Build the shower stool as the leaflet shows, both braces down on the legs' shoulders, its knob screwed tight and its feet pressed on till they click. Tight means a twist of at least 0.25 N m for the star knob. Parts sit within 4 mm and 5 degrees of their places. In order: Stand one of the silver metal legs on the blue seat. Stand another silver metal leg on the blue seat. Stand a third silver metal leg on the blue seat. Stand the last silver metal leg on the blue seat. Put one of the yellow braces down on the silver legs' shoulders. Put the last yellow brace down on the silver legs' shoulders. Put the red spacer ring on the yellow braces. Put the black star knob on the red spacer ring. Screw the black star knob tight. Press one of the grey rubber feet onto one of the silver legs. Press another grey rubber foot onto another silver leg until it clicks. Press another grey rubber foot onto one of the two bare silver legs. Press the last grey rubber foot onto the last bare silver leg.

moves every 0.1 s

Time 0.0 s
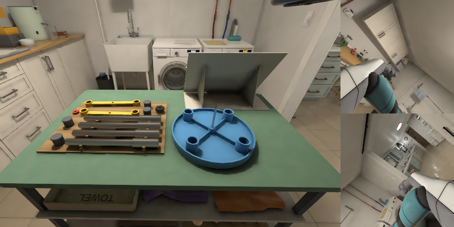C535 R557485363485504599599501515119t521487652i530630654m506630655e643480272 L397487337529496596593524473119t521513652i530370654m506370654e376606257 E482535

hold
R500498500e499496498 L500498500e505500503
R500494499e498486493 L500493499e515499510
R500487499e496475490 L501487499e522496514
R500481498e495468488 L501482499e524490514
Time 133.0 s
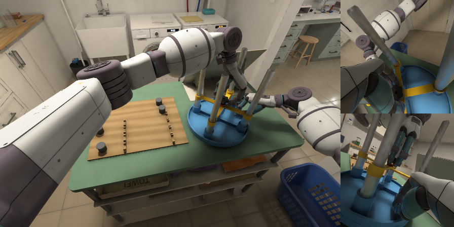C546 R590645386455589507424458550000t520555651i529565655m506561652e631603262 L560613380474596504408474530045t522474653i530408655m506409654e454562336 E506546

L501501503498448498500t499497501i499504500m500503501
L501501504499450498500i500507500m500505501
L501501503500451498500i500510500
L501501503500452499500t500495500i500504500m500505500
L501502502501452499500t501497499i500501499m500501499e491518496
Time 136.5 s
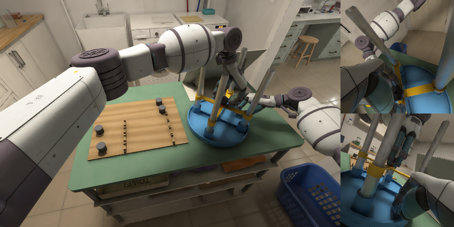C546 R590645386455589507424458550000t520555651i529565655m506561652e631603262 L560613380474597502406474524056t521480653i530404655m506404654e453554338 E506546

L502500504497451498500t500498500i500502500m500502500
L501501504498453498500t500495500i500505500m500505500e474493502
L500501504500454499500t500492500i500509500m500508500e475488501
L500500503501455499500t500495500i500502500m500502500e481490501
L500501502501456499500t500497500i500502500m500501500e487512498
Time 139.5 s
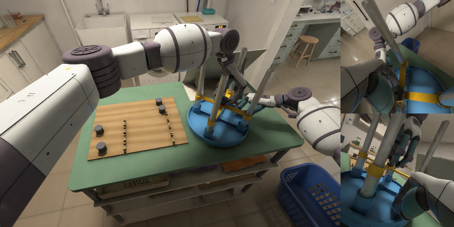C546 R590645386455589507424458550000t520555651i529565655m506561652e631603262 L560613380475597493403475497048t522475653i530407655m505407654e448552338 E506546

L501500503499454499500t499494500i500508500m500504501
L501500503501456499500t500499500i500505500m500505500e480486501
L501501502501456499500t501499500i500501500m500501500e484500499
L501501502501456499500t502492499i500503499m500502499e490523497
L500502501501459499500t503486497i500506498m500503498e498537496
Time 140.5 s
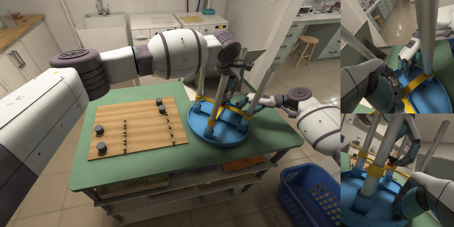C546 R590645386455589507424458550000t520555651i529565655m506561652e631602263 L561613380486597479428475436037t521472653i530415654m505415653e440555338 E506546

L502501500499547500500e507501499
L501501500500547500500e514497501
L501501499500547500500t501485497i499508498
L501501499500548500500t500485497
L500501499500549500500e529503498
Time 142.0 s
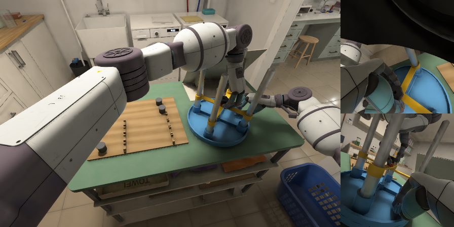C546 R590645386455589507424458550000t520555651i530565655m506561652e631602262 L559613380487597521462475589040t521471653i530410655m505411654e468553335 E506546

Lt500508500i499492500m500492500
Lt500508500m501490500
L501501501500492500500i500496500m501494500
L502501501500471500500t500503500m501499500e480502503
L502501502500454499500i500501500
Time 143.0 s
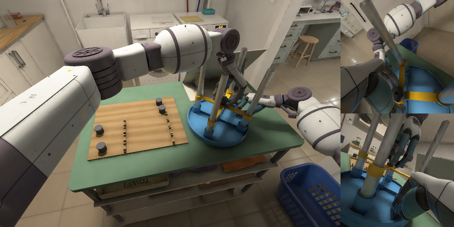C546 R590645386455589507424458550000t520555651i530565655m506561652e631603262 L560613380474597497404474509056t521480653i530404655m506403654e449553338 E506546

L501501504499454498500t500493500i500507500m500506500e475490502
L500500503500456498500t500490500i500510500m500509500e478488501
L500501502501456499500t500495500i500506500m500504500e483499500
L500501503501456500500t500502500i500505500m500504500e490521497
L500502502501458499500t501500500i500502499m500499500e497538495
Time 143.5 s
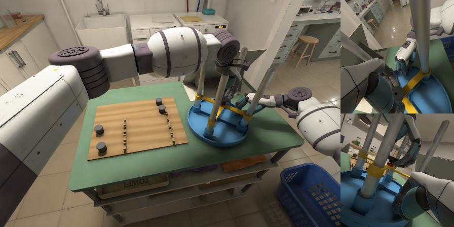C546 R590645386455589507424458550000t520555651i530565655m506561652e631603262 L561613380487597478431475432042t520476653i530414655m506412654e440553339 E506546

L500500503501465499500t501493499i500505499m500501500
L500501502501479500500t502487498i500507498m500503499
L501501501501508501500t502484497i500509498m500504499e500487502
L501501500500533501500e500484503
L501500500500545501500t502485497i499509498m500503499e502476504
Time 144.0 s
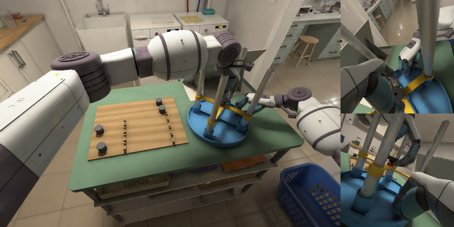C546 R590645386455589507424458550000t520555651i530565655m506561652e631602263 L561613380487597479429476434037t522473653i530416654m506414653e440556338 E506546

L501501500499547500500e507485502
L501500500500547500500
L500500500500547500500i500510498m500502500
L499501500500548500500t499486498e523506499
L499500500500549500500
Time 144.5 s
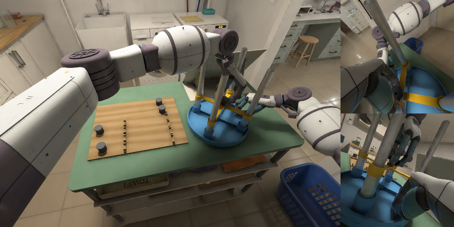C546 R590645386455589507424458550000t520555651i530565655m506561652e631602262 L560613380475597497403476508037t522471653i530415655m506414654e447554338 E506546

L498500500501551500500
L498501500502552500500e532500497
L497501501501553500500
L497501501500552501500t500491498i499509498
L498501502499542501500t500497499i500504499m500501499e532493496
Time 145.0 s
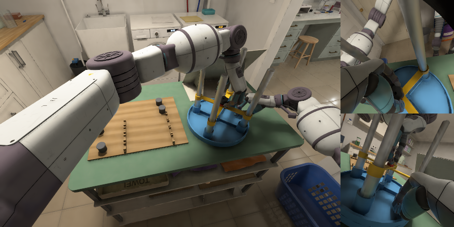C546 R590645386455589507424458550000t520555651i530565655m506561652e631603263 L560613380484597519446476580037t521471653i530414655m506413654e462555336 E506546

L499501502500526501500t500501500i500501500m500501500e521488499
L500501503500493501500t500501500i500499500m500499500
L501500503500463501500t500501500e478498504
L501501504500449501500t500501500i500499500m500499500
L502500503500447500500t500503500i500498500m500497500
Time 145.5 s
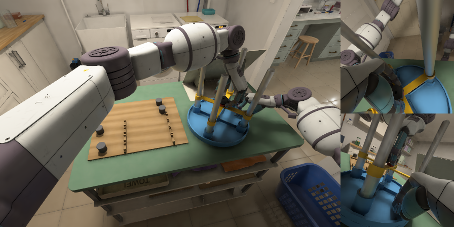C546 R590645386455589507424458550000t520555651i530565655m506561652e631603262 L560613380476597511420474554041t522473653i530411655m506411654e459553337 E506546

L503501503500448499500t500506500i500494499m500493500e464498504
L502500504498450499500t500507500i499491499m500492500
L501500504498451499500t500496500i499505500m500504500e471493502
L500501503498453498500t500494500i500506500m500505500e473491502
L501501503500455498500i500509500
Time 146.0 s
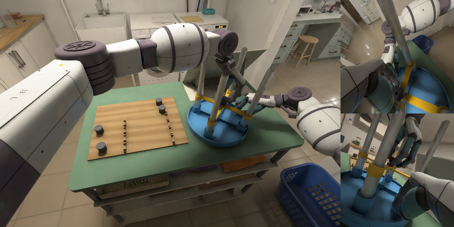C546 R590645386455589507424458550000t520555651i530565655m506561652e631602262 L560613380478597487407475474042t521473653i530411655m506410654e445550339 E506546

L500500503501456499500t500501500i500503500m500504500
L501501502501456499500t501498500i500501500m500501500e488511499
L501501502501457499500t501491498i500504499m500502499e494534496
L499502502501463500500t502485497i500507498m500502499e499534496
L499501503501473500500t502484497i500508498m500503499
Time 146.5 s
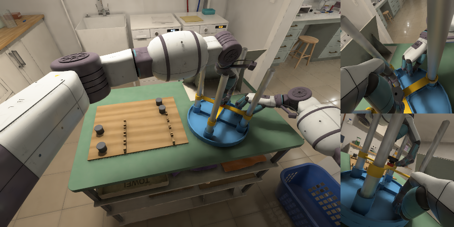C546 R590645386455589507424458550000t520555651i530565655m506561652e632602262 L561613380493597476447476419038t521473653i530414654m506414653e440557338 E506546

L501501502501498501500t502484497i500508498m500503499e501489502
L502500501500525501500e500484502
L502500501500542501500m500502500
L502501501500546500500e506497500
L501501500500547500500
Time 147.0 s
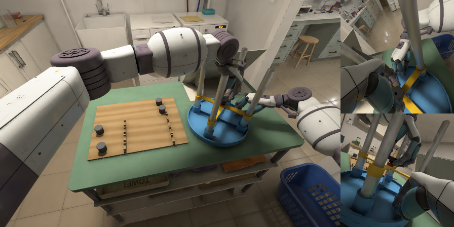C546 R590645386455589507424458550000t520555651i530565655m506561652e631603262 L561613380481597483414476455037t522472653i530414654m506415654e441554338 E506546

L501500500499547500500
L501501500499548500500e522507499
L500501500500549500500
L499500499501550500500
L499501499502552500500t499487497i499509498e531500497
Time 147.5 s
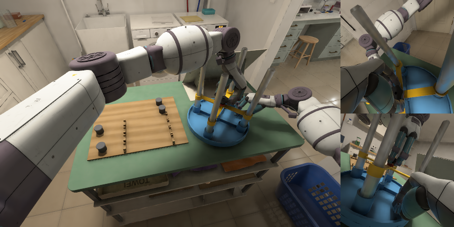C546 R590644386455589507424458550000t520555651i530565655m506561652e631602262 L560612380476597505409476534036t522470653i531413654m506414654e451556338 E506546

L498501500501553500500
L498500500500554500500t498489498
L498501501499547501500t499495499i500505499m500502499e535493495
L499500502500535501500t501500500i500501500m500501500
L499500502500521501500t501501500i501500500m500499500e517488499
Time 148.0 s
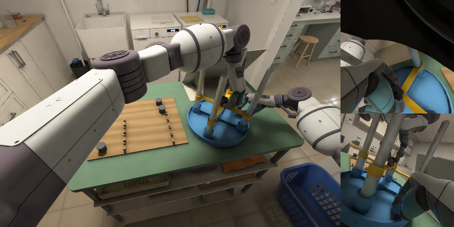C546 R590645386455589507424458550000t520555651i530565655m506561652e631603262 L560613380487597521458476587038t523471653i530411654m505413654e466554336 E506546

Li500500499
L499500502500503501500t500501500i500499500m500499500
Lt500502500m500499500
Lt500506500i500496500m500494500
Lt499508500i499493500m501491500
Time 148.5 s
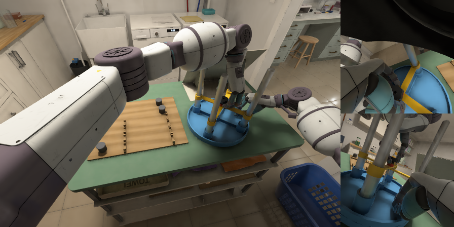C546 R590645386455589507424458550000t520555651i530565655m506561652e631603262 L559613381487597522462475589047t523475653i531408654m505408654e468552335 E506546

Li499493500
L501501501500490500500i500497500m500497500
L503501501500469500500i500501500
L503501501500452500500m500501500e467504505
L502501502500447500500
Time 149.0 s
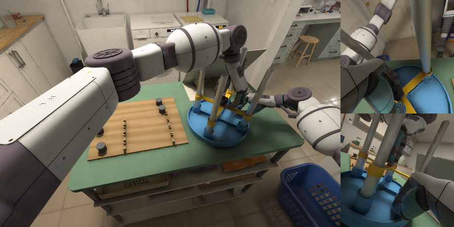C546 R590645386455589507424458550000t520555651i530565655m506561652e631603262 L560613380478597514426474563056t522480653i530404654m506403654e462554337 E506546

L501500503500447499500e462499505
L502501503499449499500
L502500504498450499500
L501501503498452498500t500497500i500503500m500504500e472494502
L500501503499454498500t500493500i500507500m500507500
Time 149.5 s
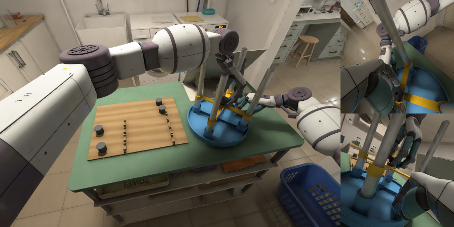C546 R590645386455589507424458550000t520555651i530565655m506561652e631603262 L560613380476597489405475483052t522478653i530406654m506406654e446552338 E506546

L500500503500455498500t500490500i500510500m500510500
L500501503501456499500t500499500i500500501m499500500e484500500
L500501503501456500500t500496500i500501500m500500499e489520497
L501502502501459500500t501490499i500504499m500501499e498535495
L500501502501466500500t502486498i500508498m500504499
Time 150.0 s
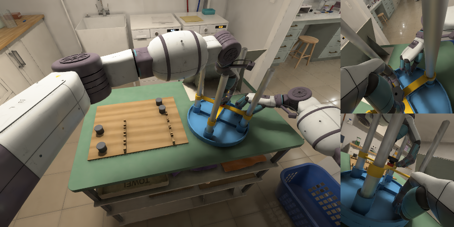C546 R590645386455589507424458550000t520555651i530565655m506561652e631603262 L561613381489597477437475426042t521474653i530412654m506410654e440557338 E506546

L501500502501482500500e501503500
L502501501501509500500t503484497i500507499m500505500e499487502
L502501501500533500500
L502500501500544500500i500508499
L502501500499547500500t501485497e510500501
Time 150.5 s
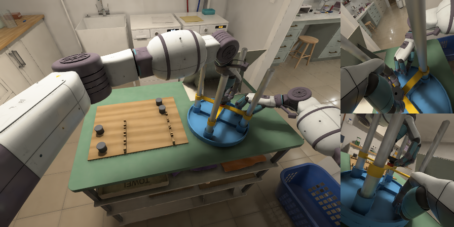C546 R590645386455589507424458550000t520555651i530565655m506561652e631603262 L561613380484597481419476447037t522472653i530414654m506415654e440557338 E506546

L502501500500547500500t500485497e514496501
L501501499500547500500
L500501499500548500500
L500501499500549500500e529502499
L499501499501551500500
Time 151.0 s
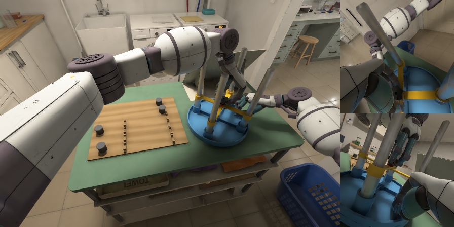C546 R590645386455589507424458550000t520555651i530565655m506561652e631603262 L560613380476597501406476524037t522471653i530414655m506414654e450557337 E506546

L498501499502552500500
L498501500501554500500
L498501501500552501500t500490498i499507498e538491496
L498501501500542502500t500497500i500503500m500501500
L499500502500526502500t500501500i500501500m500501500e520487497
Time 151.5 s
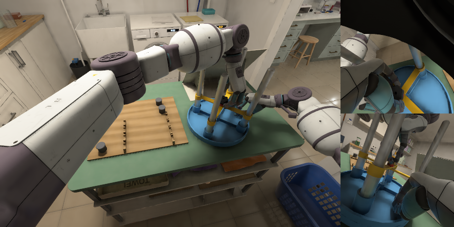C546 R590645386455589507424458550000t520555651i530565655m506561652e631602262 L559613380486597520454476585038t521471653i530412655m505413655e465555336 E506546

L500501502500494501500i501500500m500499500
L501501503500463501500t500501500e476499504
L501502503500448500500t500501500i500499500m500499500
L502500503500447499500t500503500i499497500m500497500
L502500503499448499500t500507500i499494500m500493500e464499503
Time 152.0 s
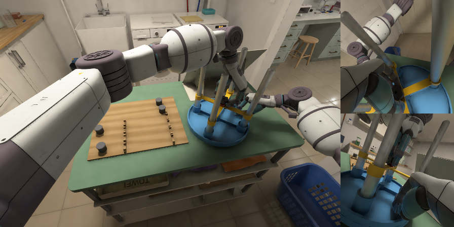C546 R590645386455589507424458550000t520555651i530565655m506561652e632602262 L560613380475597507411475539044t521474653i531409655m505410655e456555337 E506546

L502500503498449499500t500507500i499491500m500492500
L502500504498451499500t500496500i499504500m500505500
L501501503498453499500i500505500m500506500e475494502
L501501503500455499500
L500501503501456499500t501500500i500505500m500504500
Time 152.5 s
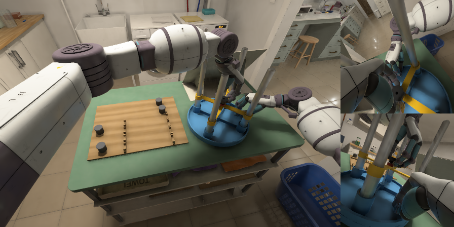C546 R590644386455589507424458550000t520555651i530565655m506561652e632602262 L560613380480596483412474460042t520473653i530410655m505412655e443551338 E506546

L501501502501456499500t501499500i500502500m500501500e486514497
L501500502501457499500t502493499i500504499m500502499e495537494
L500502502501463499500t501487497i500507498m501503498e500536494
L500501503501473500500t502483497i500509498m501504499
L502500501501498501500m500503499e500484503
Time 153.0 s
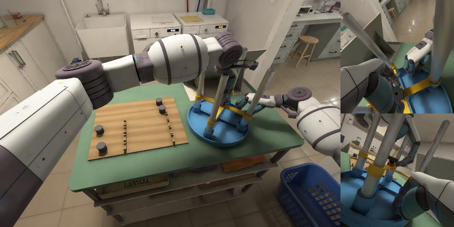C546 R590645386455589507424458550000t520555651i530565655m506561652e631603262 L561613381494597476449476417038t520473653i530414654m506415654e440562337 E506546

L503501500501525501500m500503499e498469505
L502500500500541500500t503484497e500477504
L502500500499546500500e505490501
L502501499499547500500
L502500499500547500500i499509498
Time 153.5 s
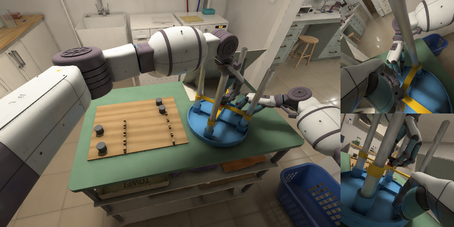C546 R590645386455589507424458550000t520555651i530565655m506561652e631603262 L560613380478597487408475470037t521472653i530413654m506415654e442553338 E506546

L501501499500547499500e521507499
L500501499500548500500
L499500498501550500500
L498501498501552500500e531501498
L498501499501553500500t500487497i500511498m500504499
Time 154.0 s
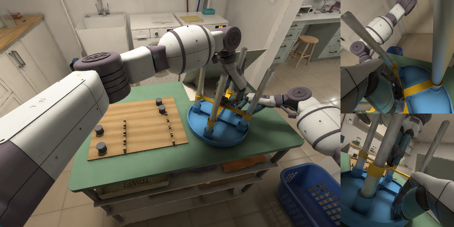C546 R590645386455589507424458550000t520555651i530565655m506561652e631602262 L560613380478597510417476551037t521470653i530412654m506414654e454556337 E506546

L498501500500553501500i500511498
L497501500500546501500t500494499i500505499m500502499e535492497
L498500501500534502500t501500500i499500500m500501500
L498500501500519502500t500501500m500499500e517488499
L499501502500508501500i500500499
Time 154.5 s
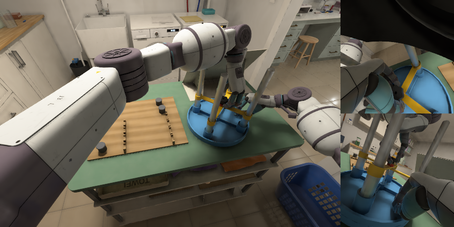C546 R590645386455589507424458550000t520555651i530565655m506561652e631603262 L559613380488597521462476589040t521471653i529410655m505412654e467553336 E506546

L499500502500502501500t500501500i501500500m500499500
L499501501t500502500i501500500m500499500
Lt500506500i500496500m501495499
Lt500508500i500493500m501492500
L500501501500499500500m501491500
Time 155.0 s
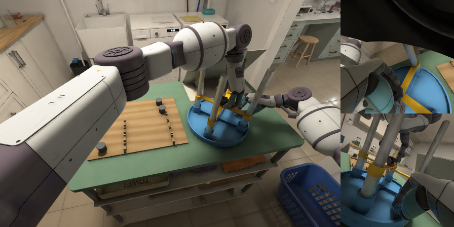C546 R590645386455589507424458550000t520555651i530565655m506561652e631603262 L559613381487597521463475589053t521478653i530403655m506405654e468552335 E506546

L502501501500484500500i500498500m500496500
L503501501500462500500i500501500m499500500e475504504
L503501501500449500500i500502500
L501500502500447499500
L502501502500448499500e462500504
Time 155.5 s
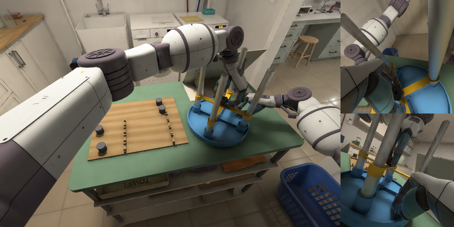C546 R590645386455589507424458550000t520555651i530565655m506561652e631603262 L560613380475597508414474544056t521480653i530404655m505403654e457554337 E506546

L502500503499449499500
L502500504497450499500t500499500i500502500m501501500e470493502
L502501504498452498500t500495500i500505500m501504500e474492502
L501501503500454498500t500492500i500508500m500508500e477490502
L500500502501455498500t500490500i500505500m500510500
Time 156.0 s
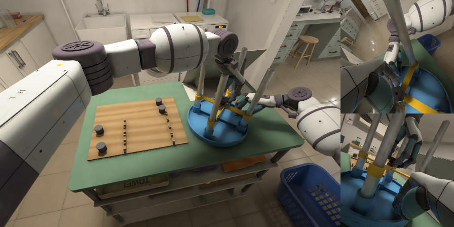C546 R590645386455589507424458550000t520555651i530565655m506561652e631603262 L560613380478597486408475471047t521476653i530409655m506408654e444550339 E506546

L500500502501456499500t500497500i500505500m500504500e485507499
L501501502500456499500t501503500i500505500m500504500e493530496
L501502502500460499500t502497499i500504499m500499500e500536495
L500501503501468500500t502489498i500505498m500501499
L500500502501490501500t501484497i500507498m500502499e500495501
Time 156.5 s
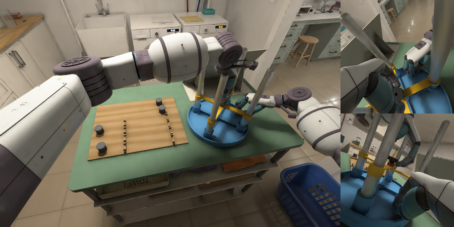C546 R590645386455589507424458550000t520555651i530565655m506561652e631603262 L561613381493597475448476418040t521474653i530415654m506413654e440559337 E506546

L501500500501518501500e499486503
L502500500500538500500i500508499m500503500
L502500500500545500500i500509499e505500500
L501501500499546500500i500510498e510498500
L501500500499547500500m500503499
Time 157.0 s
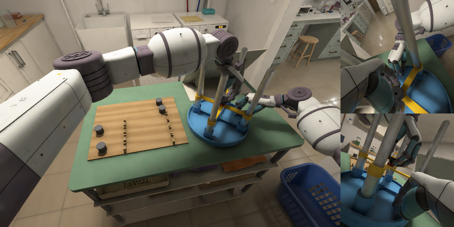C546 R590645386455589507424458550000t520555651i530565655m506561652e631603262 L560613380479597486410476465037t522472653i531414655m506415654e442556338 E506546

L501500499499548500500e521503499
L500501499500548500500
L499500499501549500500
L498500499502551500500e530497499
L498501500501553500500
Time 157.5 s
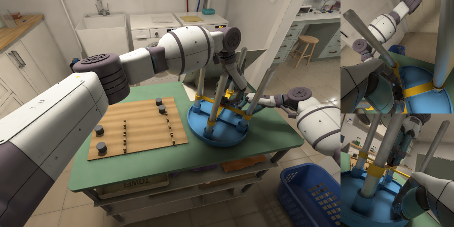C546 R590645386455589507424458550000t520555651i530565655m506561652e631603262 L560613380477597509415476546037t522471652i531414655m506414654e453557337 E506546

L497500501500554501500
L497500501500549501500t500493499i499507499m500502499
L498500502500538501500t500499500i500501500m500501500e528490497
R500506500 L499500502500516501500t500501500i500501500m501500500e513488499
L500501503500483501500t500501500i500500499m500499500
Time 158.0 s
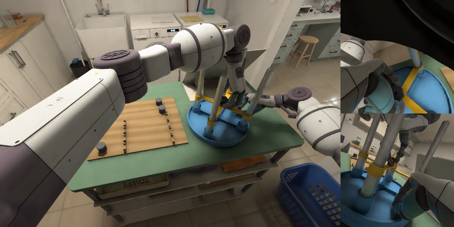C546 R590645386455589507424458550000t520555651i530565655m506561652e631603263 L560613380486597520454475585039t522472653i531412655m506413654e466554336 E506546

L501501504500457501500t500501500e472500505
L501501504500447500500t500502500i500499500m500499500e463502505
L502500503500447499500t500505500i500497500m500497500e462500505
L503499504499449499500t500508500i499492500m500491500
L502501503497450499500t500506501i499492500m500491500
